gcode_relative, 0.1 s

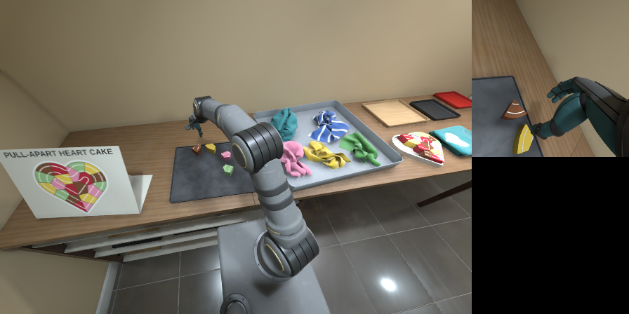R 595 230 165, 0 -1 -100, 90 44 0, 55, tips 13 6 104, 18 73 105, 4 73 105. Base. Head -10 52. Camera 14 148 678, 61 -11 -79, -17 -98 0

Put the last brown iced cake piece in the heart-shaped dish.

G91 G1 X0.0 Y0.0 Z0.0 A0.0 B0.0 C0.0 S55.1
M100 (base) 0.0 10.3 0.0
